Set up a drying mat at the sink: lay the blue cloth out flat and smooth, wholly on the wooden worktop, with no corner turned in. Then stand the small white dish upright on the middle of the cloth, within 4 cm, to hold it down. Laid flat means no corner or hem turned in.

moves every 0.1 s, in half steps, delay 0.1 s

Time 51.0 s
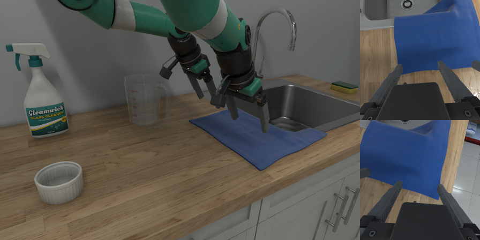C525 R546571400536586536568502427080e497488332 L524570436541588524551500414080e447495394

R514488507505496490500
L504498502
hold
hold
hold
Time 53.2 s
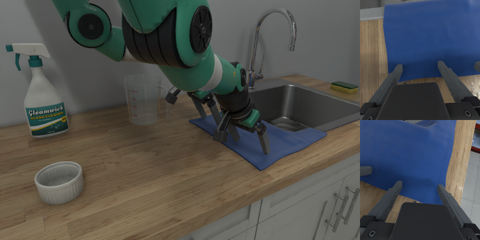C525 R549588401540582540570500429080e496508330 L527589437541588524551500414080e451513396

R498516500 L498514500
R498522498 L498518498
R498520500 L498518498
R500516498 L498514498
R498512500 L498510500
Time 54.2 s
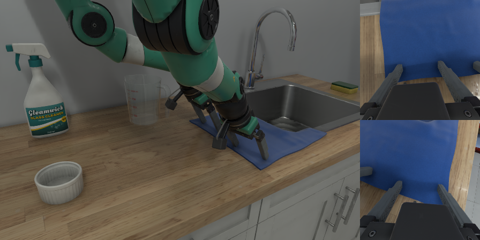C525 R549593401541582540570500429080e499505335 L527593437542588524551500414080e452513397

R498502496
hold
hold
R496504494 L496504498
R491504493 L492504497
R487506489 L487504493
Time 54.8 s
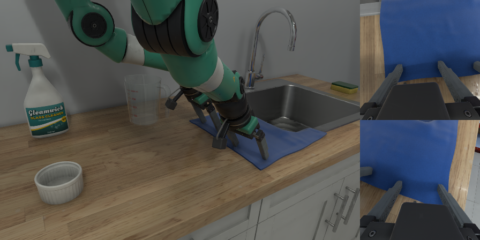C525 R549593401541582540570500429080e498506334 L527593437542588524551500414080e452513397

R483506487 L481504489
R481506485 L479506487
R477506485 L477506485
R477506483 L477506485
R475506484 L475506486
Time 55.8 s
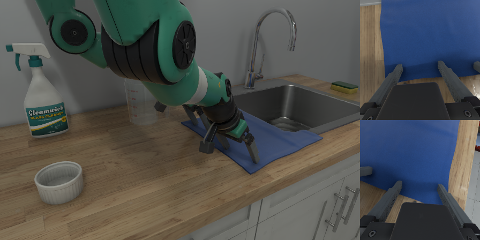C525 R541593397541582540570500429080e491512325 L519593433542587525551500414080e443516392

R473506482 L473506484
R475506482 L473506484
R475508482 L473506484
R475506484 L473506484
R475506484 L473506484
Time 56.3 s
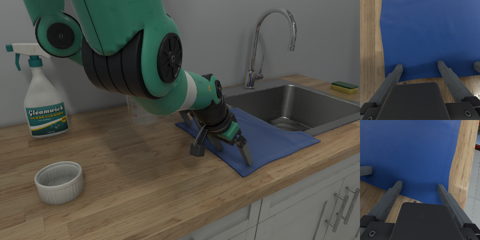C525 R536593394541582540570500429080e487514320 L514593430542587525551500414080e437517389

R475506482 L475508484
R477506483 L477506485
R479506483 L477506485
R479508485 L477506485
R481506485 L479506487
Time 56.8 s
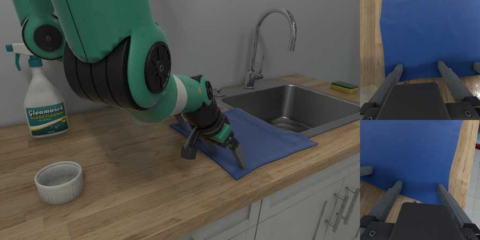C525 R531593391541582540570500429080e484516315 L509593427542587525551500414080e431518386

hold
hold
L494506496
hold
hold
R494506494 L492506495
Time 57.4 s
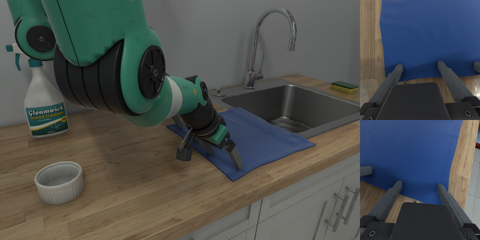C525 R530593390541582540570500429080e483516314 L508593426542587525551500414080e430518386

R487506491 L487506491
R481506487 L481506489
R479506485 L479506487
R479506483 L477506485
R479506483 L477506485
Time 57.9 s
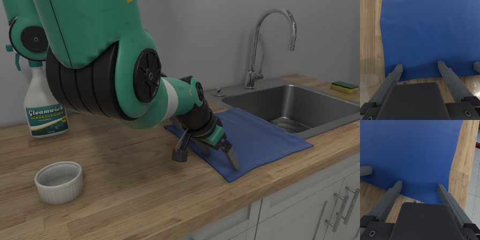C525 R527593389541582540570500429080e482517312 L505593425542587525551500414080e428518385

R477506483 L475506484
R477506483 L475506484
R475506484 L475506484
R475506482 L473506484
R475506482 L473506484
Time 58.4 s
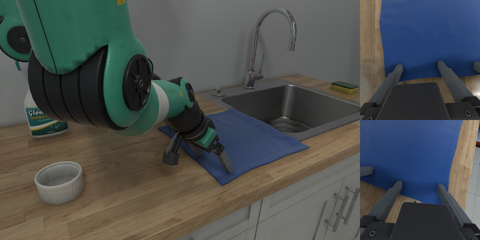C525 R522593386541582540570500429080e480517308 L501593422542587525551500414080e423518382

R475506482 L473506484
R475506482 L473506484
R475506482 L473506484
R473506482 L473506484
R475506482 L473506484
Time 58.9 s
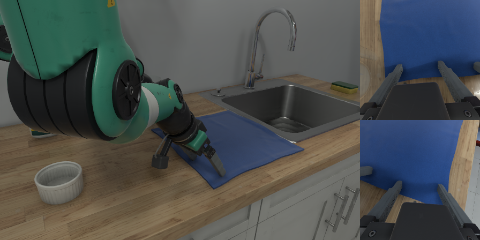C525 R517593383541582540570500429080e479518304 L496593419542587525551500414080e418518380

R475506482 L473506484
R475506482 L473506484
R475506484 L473506484
R477506483 L475506484
R479506483 L475506486
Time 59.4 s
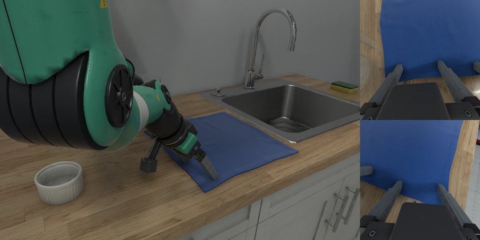C525 R512593380541582540570500429080e478518300 L491593416542587525551500414080e413517378

R479506483 L477506485
R479506483 L477506487
R479506485 L479506487
R485506487 L481506489
R489506491
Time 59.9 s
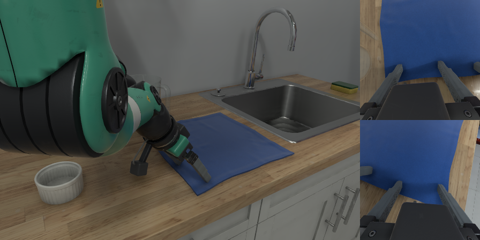C525 R508593378541582540570500429080e477518297 L487593414542587525551500414080e409516377

hold
hold
hold
R498498494 L496498496
R496490494 L496490496
R496484496500496500500 L496484496500500498500
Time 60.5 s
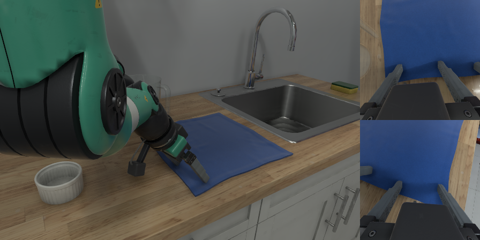C525 R508592377541582540570500429080e477518297 L486593413542588525551500414080e408516376

R498480498504494498500 L498480498504500496500
R496478498506492498500 L496476498504500494500
R494476496506490496500 L494472498505500492500
R490478497506488496500 L488468499503500492500
R488480495506486494497 L484466497503500492500
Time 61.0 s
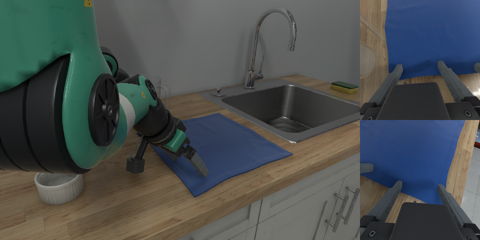C525 R506587376540580545574501433080e477518292 L485587413545585527551500414080e404514375

R483480491504482494500 L480462497503498492500
R477480487502480494492 L478462497505498492500
R467480486502476496500 L474460502505496492500
R457482485502472498495 L474460506505496492500
R447484483502468498500 L473462510505494492500
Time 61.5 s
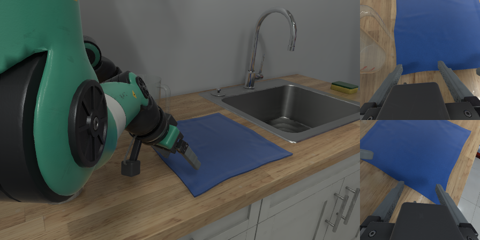C525 R501583374535578553584499446066e477517284 L480578412550581530552499415080e396511371

R441484482502466500494 L473464510505494492500
R435484484504464500500 L473468510506494494500
R433484486504462502494 L475470510506494494500
R433484490502462502500 L476476508504494496500
R433484494502464502494 L480482505504494496500
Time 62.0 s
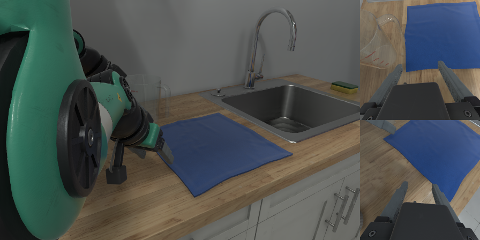C525 R487579370519576562596499471054e479515274 L473570414553577535556499417080e391506363

R434484498502464500500 L488488505
R434486502502464500495 L494496502
R434486500500466500500
R434488498500466500497
R433490492500466500500
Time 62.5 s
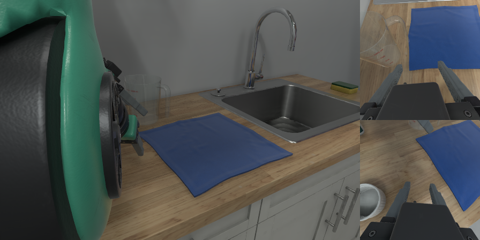C525 R471575370501576565600499499040e483513272 L471568415554576537557500418080e390504359

R435494488498466502500
R439496484498468502500
R441498482496468500500
R445500480496470500500
R449502479496472500500
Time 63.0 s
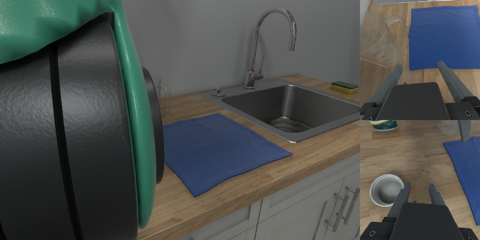C525 R457574367485577562597499525040e486513272 L471568415554576537557500418080e390504359

R456504477496476500500
R462504478496478500500
R477504485
R489502493498494500500
hold
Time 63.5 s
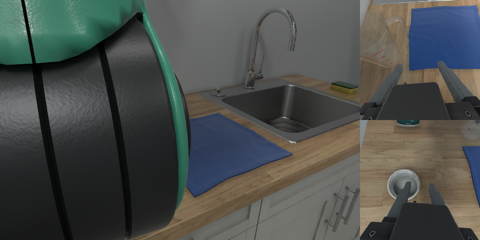C525 R448575363475578557591500541040e488513273 L471568415554576538557500418080e390504359

hold
hold
R498504506
R495510510
R493518516498500500500
R491522517
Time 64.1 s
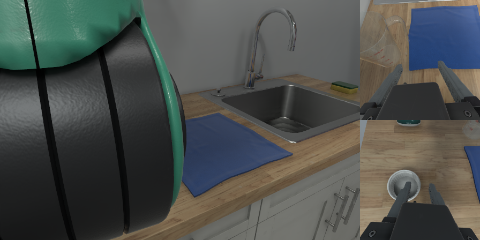C525 R448576364475578557591500541040e488514274 L471568415554576538558500418080e390504359

R491526519496500498500
R493528514
R495530512496500498500
R495530508
R497532508496500498500
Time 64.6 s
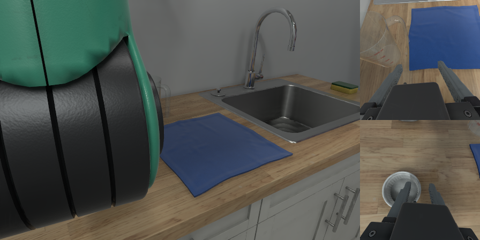C525 R446582367475580555591500541040e485516280 L471568415554576538558500418080e390504359

R496530506
R498528504
R498524502498500500500
hold
R500506500
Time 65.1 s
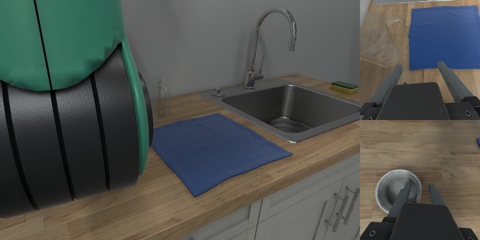C525 R445589369476581553591500541040e484517284 L471568415554576538558500418080e390504359

hold
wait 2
R500500500500500500493
hold
hold
R500500500500500500493
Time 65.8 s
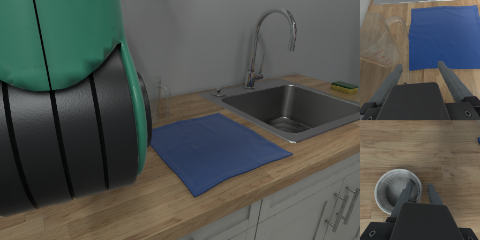C525 R445589368476581553591501541033e483517284 L471568415554576538557500418080e390504359

hold
R500500500500500500493
hold
R500500500500500500493
hold
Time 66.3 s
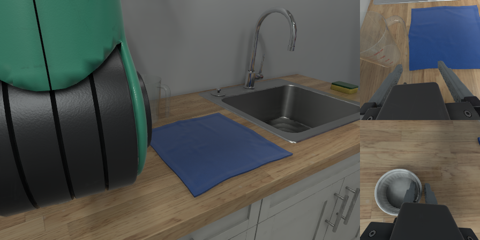C525 R445589368476581553591501541019e483517284 L471568415554576538557500418080e390504359

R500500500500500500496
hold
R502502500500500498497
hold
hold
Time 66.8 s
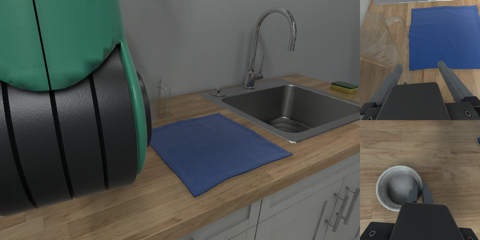C525 R445589368476582553591501541008e483517284 L471568415554576538557500418080e390504359

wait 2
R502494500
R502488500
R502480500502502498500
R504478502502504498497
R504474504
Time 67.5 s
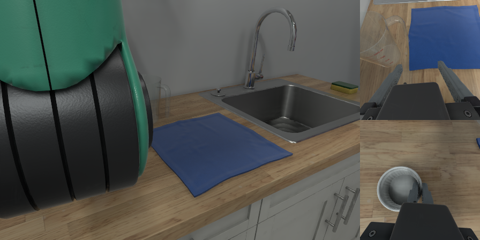C525 R446587368477582553591500540008e484517283 L471568415554576537557500418080e390504359

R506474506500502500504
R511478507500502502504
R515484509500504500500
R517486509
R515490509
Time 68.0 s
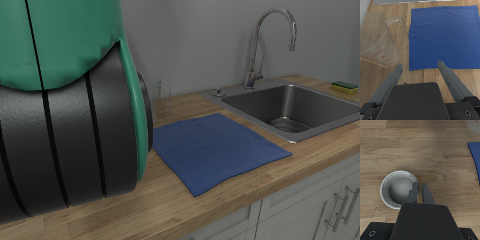C525 R448582370478581554592500538010e484516282 L471568415554576537557500418080e390504359

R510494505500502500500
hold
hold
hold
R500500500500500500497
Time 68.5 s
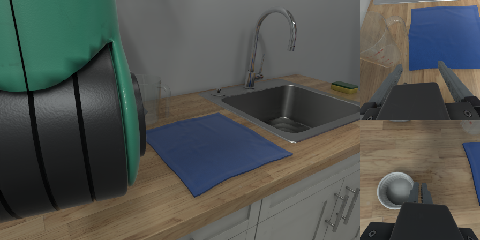C525 R450580371479581554593500537003e483516282 L471568415554576538557500418080e390504359

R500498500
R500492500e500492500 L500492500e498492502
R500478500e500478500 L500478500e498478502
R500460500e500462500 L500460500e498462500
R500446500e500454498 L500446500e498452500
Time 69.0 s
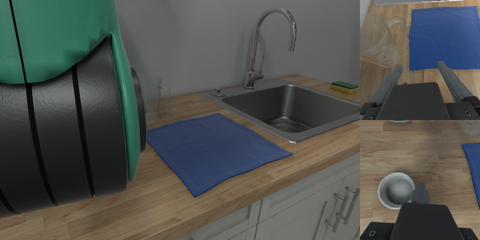C525 R450578371479581554593500537000e483513282 L471566415554576538558500418080e389500359

R500502500e498488502 L500502500e502490502
Re500520500 Le500520500
hold
hold
hold
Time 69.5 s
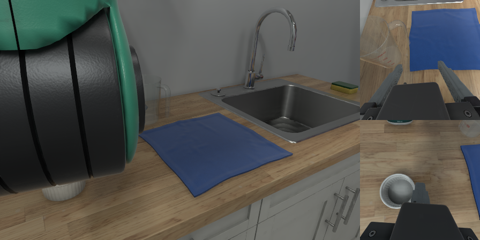C525 R450577371479582554593500537000e483513282 L471565415554576538558500418080e389501359

hold
R500494500 L500494500
R500482500e500482500 L500482500e500482500
R500464500e500464500 L500464500e500464500
R500448500e500450500 L500448500e500450500
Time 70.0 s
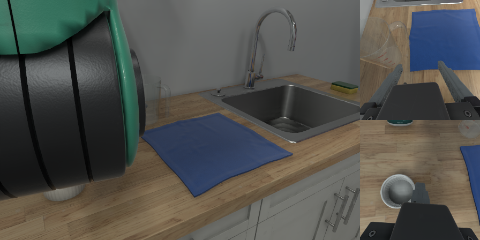C525 R450576371479581554593500537000e483512282 L471563415554576538557500418080e389500359

R500442500e500450498 L500442500e498448500
R500444500e500450498 L500444500e498450500
R500448500e500452500 L500448500e498452500
R500452500e500452500 L500452500e500452500
R500452500e500452500 L500452500e500452500
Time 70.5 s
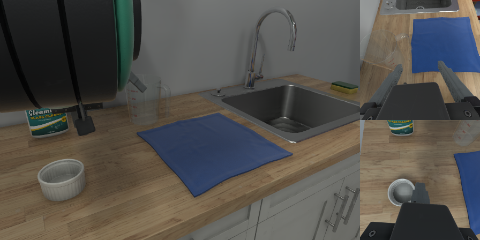C525 R450563371479582554593500537000e483501281 L471551415553576538558500418080e389488359

R500456500e500452500 L500456500e500452500
R500466500e498452502 L500466500e502454502
R500482500 L500482500
hold
hold
